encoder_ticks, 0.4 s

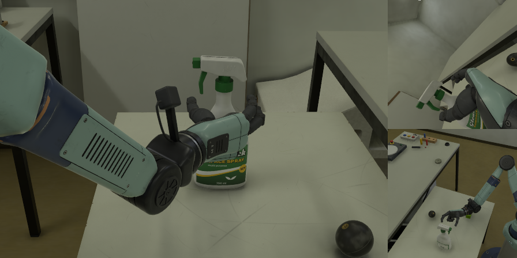R joints 89 55 53 123 117 46 -95, 508 -185 933, 71 70 0, 70 -71 -3, 84, tips 15 -3 124, 24 96 125, 6 97 125, -10 40 66, -21 39 60. Camera -34 -636 1268, 64 60 -48, 69 -72 1
3057,2672,2648,3443,3381,2569,973,84,15,-3,124,24,96,125,6,97,125,-10,40,66,-21,39,60

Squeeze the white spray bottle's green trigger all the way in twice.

2959,2686,2647,3436,3500,2582,885,83,15,-2,124,23,96,126,6,96,125,-10,40,66,-21,39,59
